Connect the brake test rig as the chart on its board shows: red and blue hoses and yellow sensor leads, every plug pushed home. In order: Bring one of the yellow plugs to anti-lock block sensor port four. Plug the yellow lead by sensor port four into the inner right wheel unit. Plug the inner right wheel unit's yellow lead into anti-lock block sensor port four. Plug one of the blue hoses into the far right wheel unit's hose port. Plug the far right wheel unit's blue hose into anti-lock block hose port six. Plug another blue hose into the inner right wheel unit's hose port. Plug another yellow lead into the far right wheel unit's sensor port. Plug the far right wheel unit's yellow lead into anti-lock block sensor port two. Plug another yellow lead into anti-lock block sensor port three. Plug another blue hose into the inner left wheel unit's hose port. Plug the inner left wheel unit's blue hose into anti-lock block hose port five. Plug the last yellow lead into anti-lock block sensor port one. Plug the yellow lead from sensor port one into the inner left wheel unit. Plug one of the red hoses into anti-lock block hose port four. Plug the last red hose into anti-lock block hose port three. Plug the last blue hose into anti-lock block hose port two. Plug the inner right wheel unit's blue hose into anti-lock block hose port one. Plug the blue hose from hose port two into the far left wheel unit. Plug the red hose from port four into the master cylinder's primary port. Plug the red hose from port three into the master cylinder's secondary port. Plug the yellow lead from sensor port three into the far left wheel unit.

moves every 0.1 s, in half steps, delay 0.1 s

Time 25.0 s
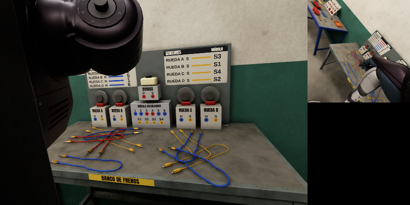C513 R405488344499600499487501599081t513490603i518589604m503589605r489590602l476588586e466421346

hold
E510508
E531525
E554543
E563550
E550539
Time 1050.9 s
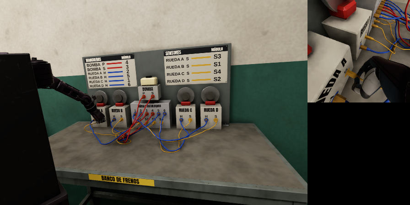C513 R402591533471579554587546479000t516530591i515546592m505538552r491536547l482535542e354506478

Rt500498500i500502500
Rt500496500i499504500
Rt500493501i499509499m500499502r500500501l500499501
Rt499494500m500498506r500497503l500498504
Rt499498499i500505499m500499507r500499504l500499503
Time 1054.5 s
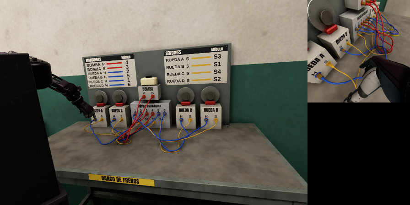C513 R396570502470579554591541491059t513490603i512586605m505537562r491534556l482532550e337487462

hold
hold
hold
hold
hold
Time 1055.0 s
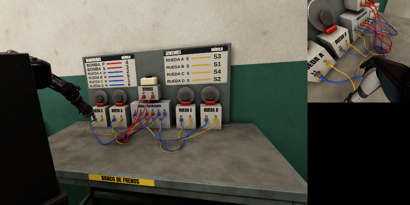C513 R396569501470579554591541491059t513490603i512586605m505537562r491534556l482532550e336485462

hold
hold
hold
hold
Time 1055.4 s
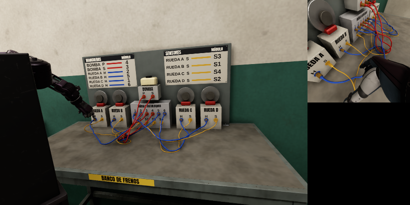C513 R396569501470579554591541491059t513490603i512586605m505537562r491534556l482532550e336485462

hold
hold
hold
hold
hold
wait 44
done
